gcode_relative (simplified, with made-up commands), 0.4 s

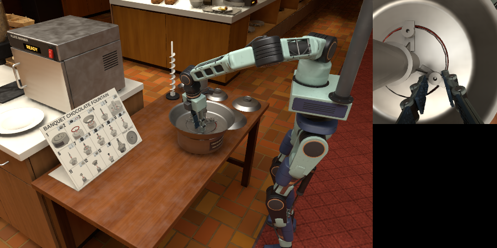R 473 167 141, -12 -19 -97, -85 53 1, 31. Base. Camera 151 1313 923, 27 -80 -54, -95 -33 1

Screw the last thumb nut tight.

G91 G1 X-1.2 Y0.2 Z-0.9 A0.0 B0.0 C8.2 S30.8
